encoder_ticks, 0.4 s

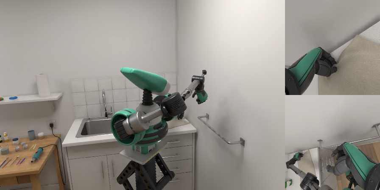R joints 121 -16 -78 75 -59 62 -83, 180 351 1311, -71 45 -54, 70 39 -60, 21, tips 15 22 124, 15 72 125, 6 44 74, -10 40 66, -22 39 60. L joints -44 44 111 35 55 -58 -61, -205 856 927, -17 12 -98, -52 -85 -1, 4, tips 14 -35 125, 21 -55 126, 4 -52 126, -13 -55 122, -27 -57 109. Torso joints 346. Camera 705 -942 1689, -59 77 -24, 80 60 -5
3423,1861,1156,2907,1379,2751,1102,21,15,22,124,15,72,125,6,44,74,-10,40,66,-22,39,60,1546,2547,3316,2446,2668,1387,1359,4,14,-35,125,21,-55,126,4,-52,126,-13,-55,122,-27,-57,109,346

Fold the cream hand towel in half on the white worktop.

3423,1859,1156,2904,1379,2752,1102,21,15,22,124,15,72,125,6,44,74,-10,40,65,-21,39,60,1547,2543,3316,2448,2668,1385,1357,0,18,-64,113,20,-39,120,4,-41,122,-13,-47,122,-28,-49,109,346
